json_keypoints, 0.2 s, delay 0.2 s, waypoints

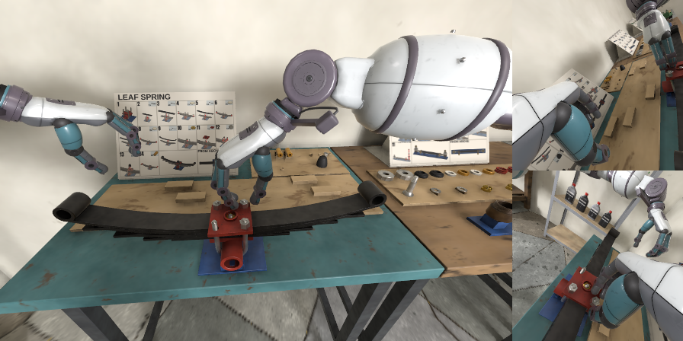R 602 -4 123, 1 0 -100, -2 100 0, 23, tips 21 36 153, 33 79 155, 9 80 154. L 719 298 169, 17 -20 -97, -63 73 -26, 57, tips 21 -19 153, 30 -97 155, 6 -96 155. Base. Head -4 31. Camera 272 -6 388, 85 -6 -52, -7 -100 0
{"right": {"points": [601.0, -3.7, 242.9, 602.1, -25.2, 122.9, 601.2, 18.0, 122.9], "thumb": [21.2, 36.1, 153.2], "index": [33.2, 79.4, 154.6], "middle": [9.2, 80.2, 154.1]}, "left": {"points": [698.1, 321.6, 285.2, 694.3, 326.1, 159.4, 742.8, 269.7, 179.4], "thumb": [21.3, -19.0, 152.9], "index": [29.9, -96.7, 154.8], "middle": [5.8, -96.1, 154.7]}, "base": [0.0, 0.0, 0.000], "head": [-0.070, 0.542]}

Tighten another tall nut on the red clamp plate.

{"right": {"points": [600.3, -3.1, 240.5, 607.6, -24.5, 120.5, 592.1, 17.2, 120.4], "thumb": [21.5, 35.3, 153.8], "index": [34.2, 79.9, 154.5], "middle": [8.4, 79.5, 154.3]}, "left": {"points": [697.8, 321.6, 285.7, 694.1, 325.9, 159.9, 742.4, 269.8, 179.9], "thumb": [21.3, -19.3, 152.8], "index": [29.8, -97.6, 154.5], "middle": [5.8, -96.0, 154.7]}, "base": [-0.2, -0.1, 0.000]}
